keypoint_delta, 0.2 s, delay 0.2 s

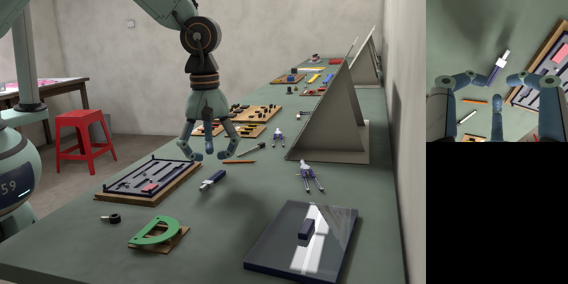R -25 260 769, -1 100 0, -88 -1 47, 36, tips 0 -26 132, 23 13 133, -23 13 132. Base. Camera 316, -2 28 96, 100 7 0

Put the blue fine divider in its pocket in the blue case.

R499504501497499500505500496i500500500m500500500
